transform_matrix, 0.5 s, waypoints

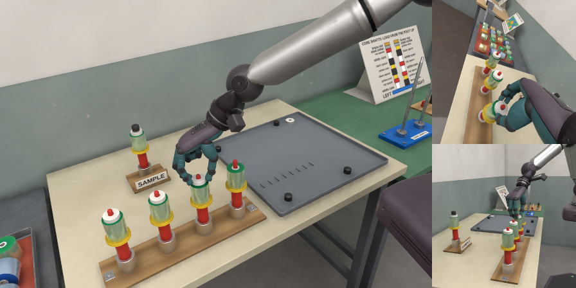R 263 548 183, -5 2 -100, 18 98 1, 28, tips 15 23 124, 24 65 126, 6 67 125, -10 42 58, -21 41 53. Base. Camera -308 597 628, 83 -14 -53, -21 -97 -7
matrix: -0.983 0.178 -0.051 0.263 0.177 0.984 0.018 0.548 0.053 0.009 -0.999 0.183; gripper: 0.028; thumb: 0.015 0.023 0.124; index: 0.024 0.065 0.126; middle: 0.006 0.067 0.125; ring: -0.010 0.042 0.058; little: -0.021 0.041 0.053
base: 0.000 0.000 0.000

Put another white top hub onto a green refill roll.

matrix: -0.983 0.178 -0.050 0.264 0.177 0.984 0.019 0.548 0.053 0.010 -0.999 0.180; gripper: 0.013; thumb: 0.016 0.030 0.123; index: 0.023 0.061 0.125; middle: 0.006 0.064 0.125
